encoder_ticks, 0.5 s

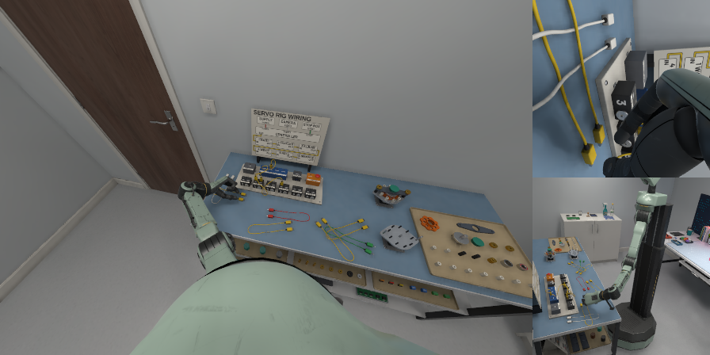R joints -27 34 53 -60 -88 33, 682 83 54, -21 -72 -66, 95 -31 4, 9, tips 19 36 148, 21 76 150, 8 52 90, -14 48 79. Torso joints 698. Base. Head -8 50. Camera 107 -10 854, 64 -9 -76, -13 -99 0
1736,2431,2648,1369,1052,2422,9,19,36,148,21,76,150,8,52,90,-14,48,79,698,0,0,2048,1961,2614

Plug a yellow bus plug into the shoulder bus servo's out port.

1748,2419,2595,1366,1106,2469,9,19,36,148,21,76,150,8,52,90,-14,48,80,698,0,0,2048,1963,2615
